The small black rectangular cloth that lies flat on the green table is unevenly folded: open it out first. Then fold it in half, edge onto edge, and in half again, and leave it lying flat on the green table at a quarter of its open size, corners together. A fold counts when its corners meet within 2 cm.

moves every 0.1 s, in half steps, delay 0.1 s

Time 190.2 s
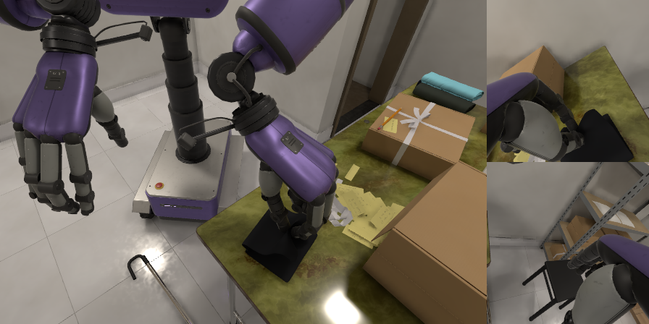C545 R424610354500600500492500400168t526481716i537682718m507683719r478684713l451681680e309517419 L530629332508599494418510556000t537430717i538401716m510424630r483429617l463432605e575490420

hold
hold
hold
hold
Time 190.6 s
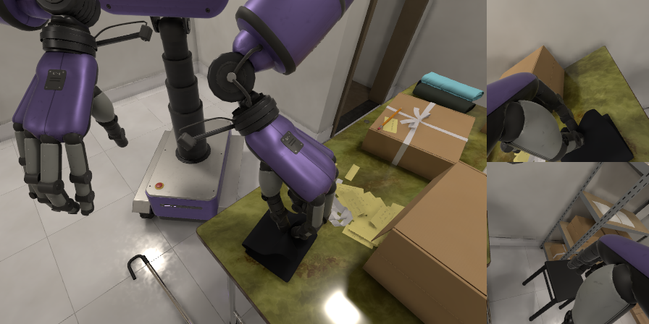C545 R424610354500600500492500400168t526481716i537682718m507683719r478684713l451681680e309517419 L530629332508599494418510556000t537430717i538401716m510424630r483429617l463432605e575490420

hold
hold
hold
hold
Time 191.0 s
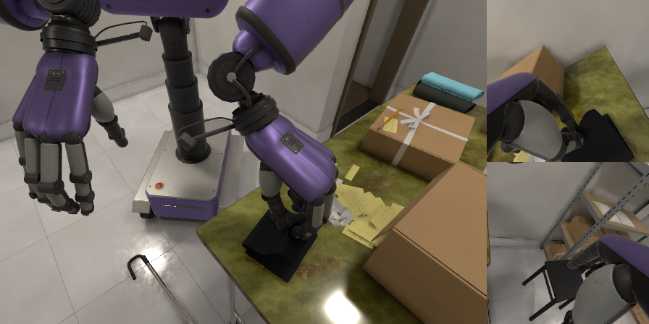C545 R424610354500600500492500400168t526481716i537682718m507683719r478684713l451681680e309517419 L530629332508599494418510556000t537430717i538401716m510424630r483429617l463432605e575490420

hold
hold
hold
hold
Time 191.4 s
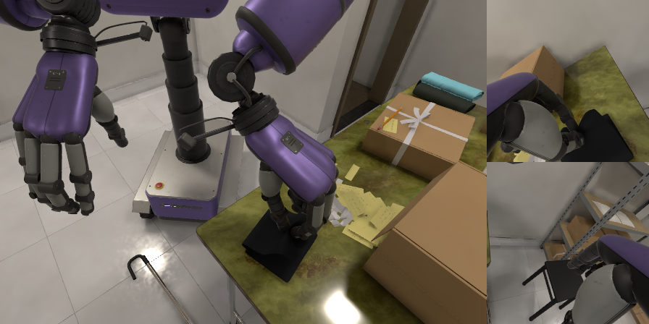C545 R424610354500600500492500400168t526481716i537682718m507683719r478684713l451681680e309517419 L530629332508599494418510556000t537430717i538401716m510424630r483429617l463432605e575490420

hold
hold
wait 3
L498502501
L498508501
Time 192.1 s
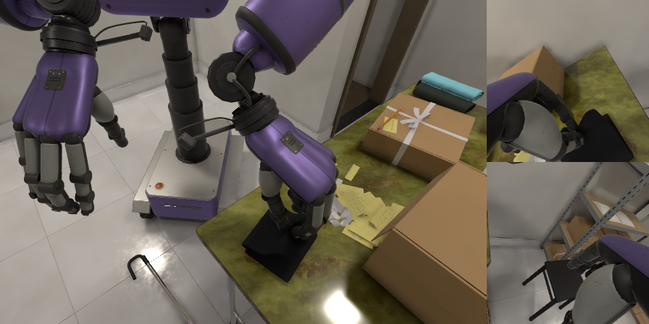C545 R424610354500600500492500400168t526481716i537682718m507683719r478684713l451681680e309517419 L530629332508599494418510556000t537430717i538401716m510424630r483429617l463432605e575490420

L496516500e482536478
L496522500e484544477
L494524501500500500500e485542479
L489520504501500502500e483536480
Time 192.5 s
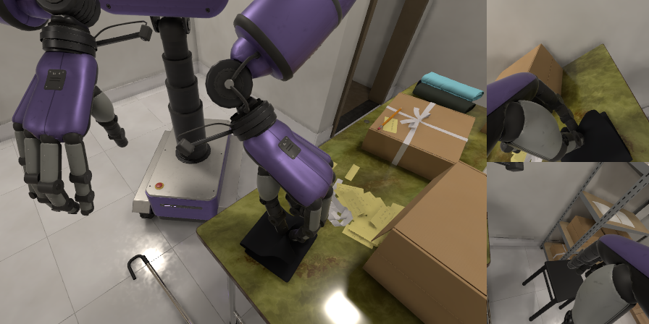C545 R424610354500600500492500400168t526481716i537682718m507683719r478684713l451681680e309517419 L529633331509599494418510556000t537430717i538401716m510424630r483429617l463432605e574494419

L488518507e484534481
L487516510500500504500e486528485
L491514512e487526487
L493508509
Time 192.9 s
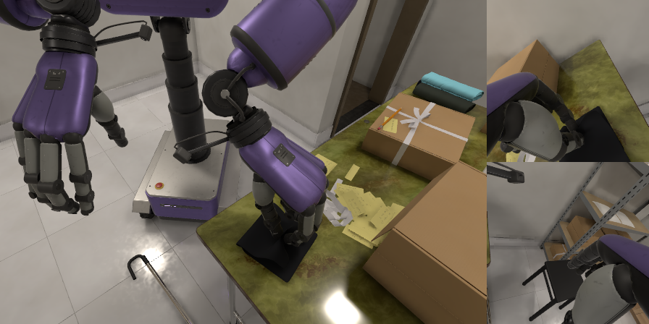C545 R424610354500600500492500400168t526481716i537682718m507683719r478684713l451681680e309517419 L527637332507600496417508556000t537430717i538401716m510424630r483429617l463432605e574498417

L496502505501502502500
hold
hold
hold
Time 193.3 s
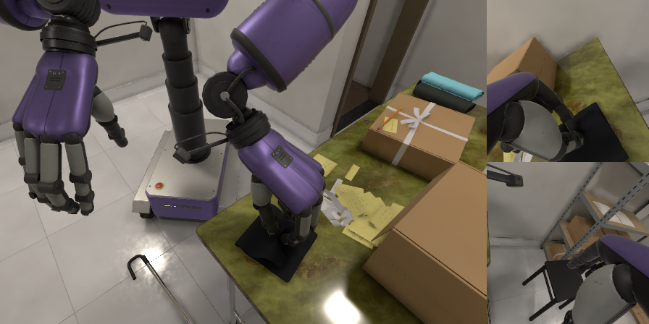C545 R424610354500600500492500400168t526481716i537682718m507683719r478684713l451681680e309517419 L526639333506600496418507556000t537430717i538401716m510424630r483429617l463432605e574499417

hold
hold
hold
hold
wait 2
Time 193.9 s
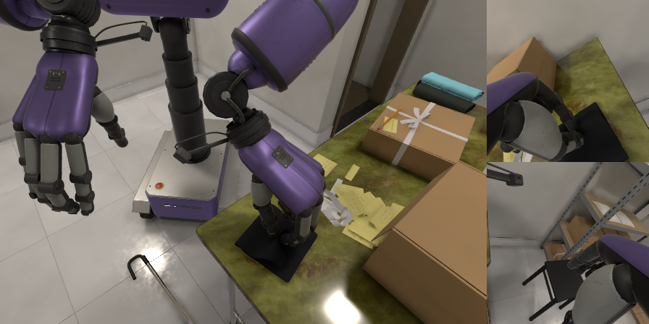C545 R424610354500600500492500400168t526481716i537682718m507683719r478684713l451681680e309517419 L526639333506600496418507557000t537430717i538401716m510424630r483429617l463432605e574499417

hold
hold
hold
hold
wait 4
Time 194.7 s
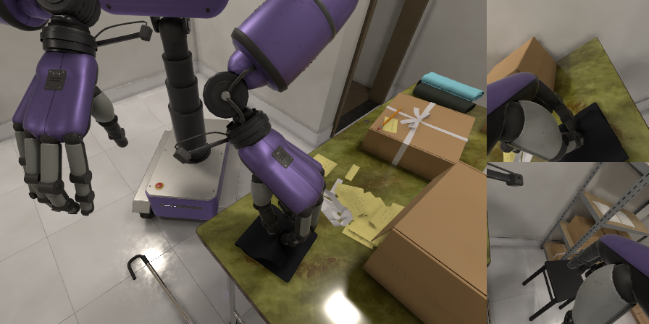C545 R424610354500600500492500400168t526481716i537682718m507683719r478684713l451681680e309517419 L526639333506600496418507556000t537430717i538401716m510424630r483429617l463432605e574499417

hold
hold
hold
hold
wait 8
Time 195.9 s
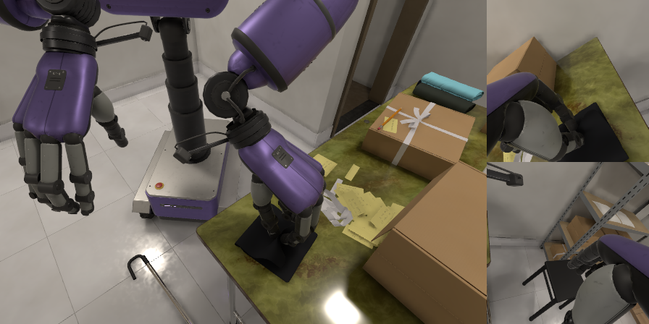C545 R424610354500600500492500400168t526481716i537682718m507683719r478684713l451681680e309517419 L526639333506600496418507556000t537430717i538401716m510424630r483429617l463432605e574499417

hold
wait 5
L499498505
L495498508
L495498508
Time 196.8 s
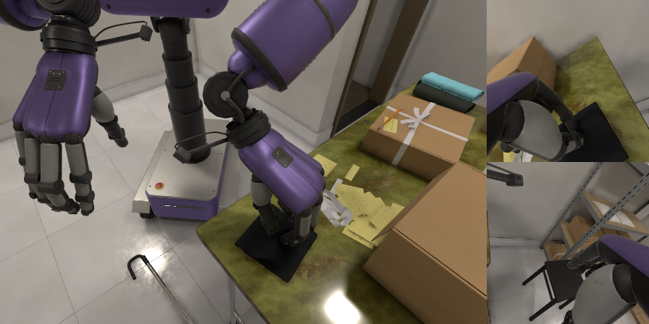C545 R424610354500600500492500400168t526481716i537682718m507683719r478684713l451681680e309517419 L525639333506600496418507557000t537430717i538401716m510424630r483429617l463432605e574499417

hold
L499498503
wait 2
Lt499511501i498491502
Li498492502
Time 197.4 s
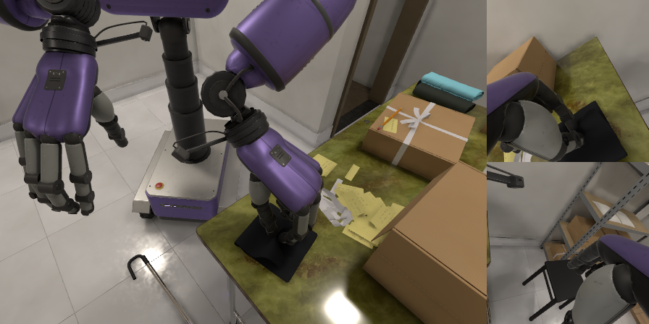C545 R424610354500600500492500400168t526481716i537682718m507683719r478684713l451681680e309517419 L525639334506600496418507557000t537430717i538401716m510424630r483429617l463432605e574498417

Li499492502
Li500492501
Li500493501
Li500492501
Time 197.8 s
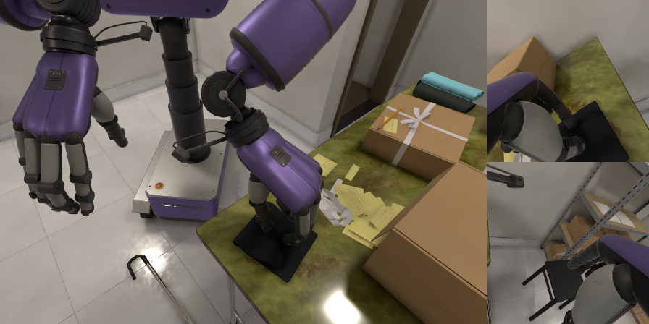C545 R424610354500600500492500400168t526481716i537682718m507683719r478684713l451681680e309517419 L525639334506600496418507556008t536441718i536390718m510424630r483429617l463432605e574498417

Li500492501
Li500492501
Li500492501
Li501493500
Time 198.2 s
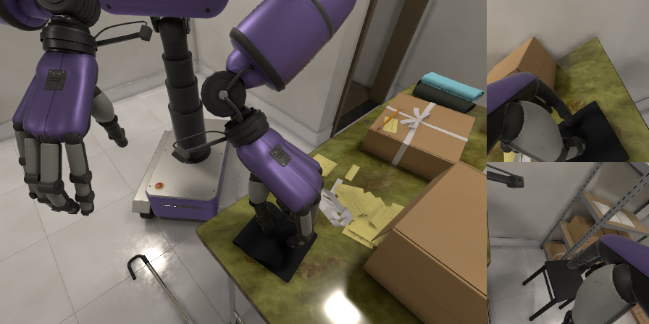C545 R424610354500600500492500400168t526481716i537682718m507683719r478684713l451681680e309517419 L525639334506600496418507556013t536441718i536380719m510424630r483429617l463432605e574498417

hold
hold
L503484501502500503500
L508466498503500505500
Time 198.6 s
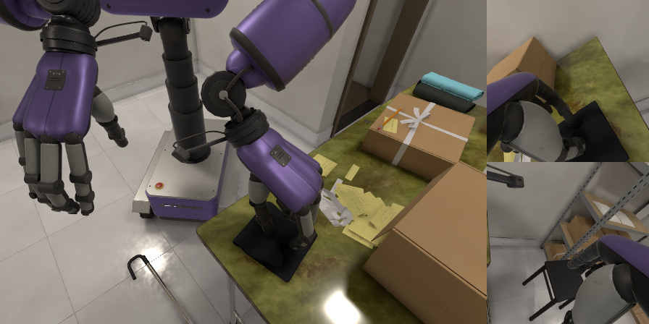C545 R424610354500600500492500400168t526481716i537682718m507683719r478684713l451681680e309517419 L525639334506600496418507557016t536441718i537374719m510424630r483429617l463432605e574498417

L514446489505500509500
L520440486505502509500
L518454487504514507500
L512478493502526503500
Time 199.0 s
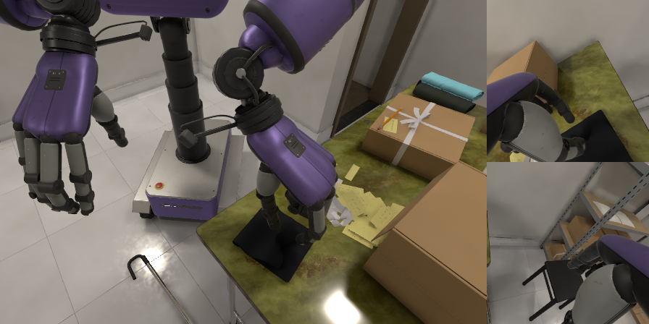C545 R424610354500600500492500400168t526481716i537682718m507683719r478684713l451681680e309517419 L527628331500600499419501558016t536441718i537374719m510424630r483429617l463432605e580494422

L510492497499532503500
L507494496498534504500
L508494498497534502500
L508494498497532502500
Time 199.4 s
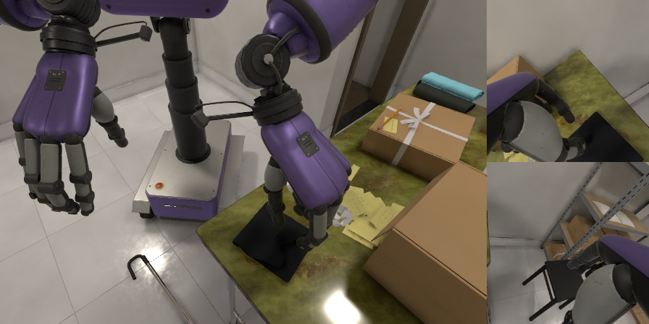C545 R424610354500600500492500400168t526481716i537682718m507683719r478684713l451681680e309517419 L529626330498600501435498576016t536441718i537374719m510424630r483429617l463432605e589492428

L509494495498532504500
L510494494498532504500e533526517
L513496495498532504500e531524517
L510496494498532504500e516506511
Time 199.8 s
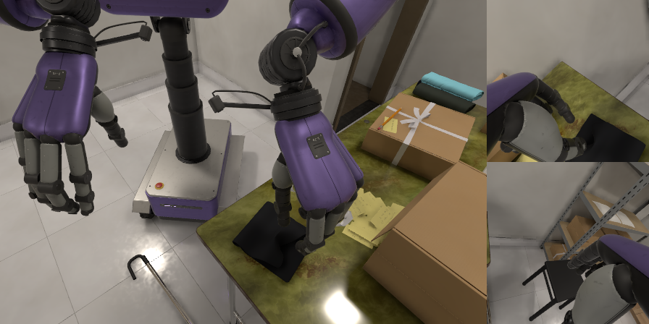C545 R424610354500600500492500400168t526481716i537682718m507683719r478684713l451681680e309517419 L531625328498600501457498590016t536441718i537374719m510424630r483429617l463432605e598494435

L509494492496534505500e505490509
L510492494496532505500e504494507
L511494496498532504500
L512494493498532504500
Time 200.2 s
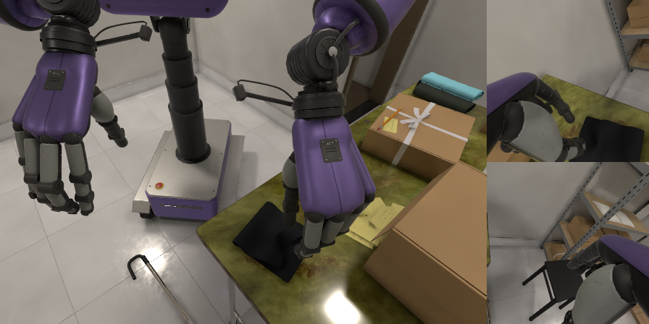C545 R424610354500600500492500400168t526481716i537682718m507683719r478684713l451681680e309516419 L532625326496600502481497598016t536441718i537374719m510424630r483429617l463432605e603491441

L512494493498532504500
L510494494498532504500
L512494493498530504500
L512494493498530504500
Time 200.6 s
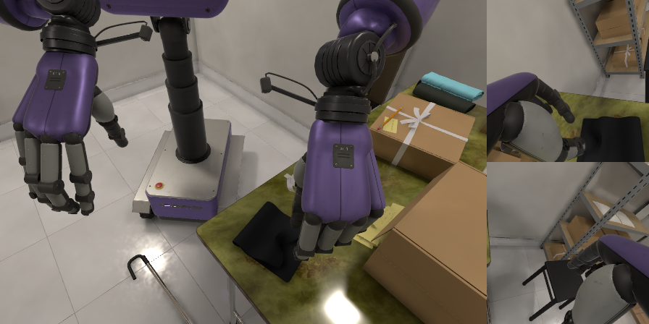C545 R424610354500600500492500400168t526481716i537682718m507683719r478684713l451681680e309517419 L534624324495600503507497600016t536441718i537374719m510424630r483429617l463432605e607492445

L512494493496530505500e491510484
L510494494496528505500e488514479
L509494492498526504500e496532481
L509494492499526503500e503552482
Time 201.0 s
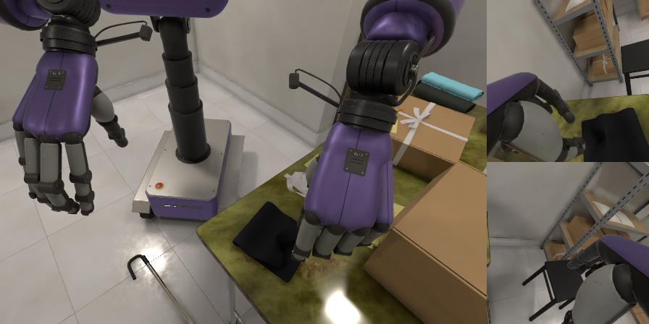C545 R424610354500600500492500400168t526481716i537682718m507683719r478684713l451681680e309516419 L537623322494600504530498595016t536441718i537374719m510424630r483429617l463432605e609492447

L510496494498528504500
L511496496498528504500
L510496497498526504500e497560476
L505496497498520504500e487536473
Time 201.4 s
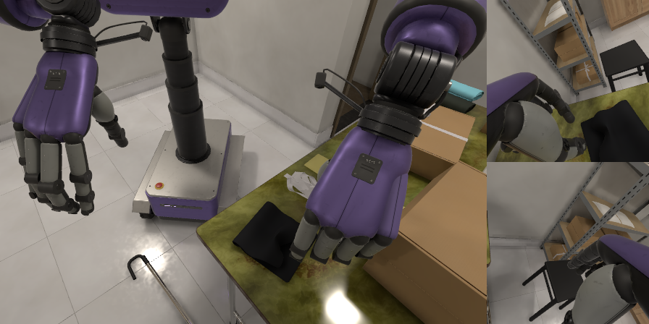C545 R424610354500600500492500400168t526481716i537682718m507683719r478684713l451681680e309517419 L539623320494600505551499586016t536441718i537374719m510424630r483429617l463432605e613503448

L502498499498510504500
L502500503499502503500
hold
hold
